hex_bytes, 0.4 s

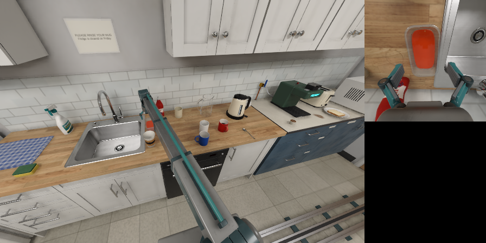R -299 638 871, 0 100 0, -95 0 -31, 96. Camera 748, 0 61 79, 100 0 0

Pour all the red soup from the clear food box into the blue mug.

82D7CD91C8008007E4002
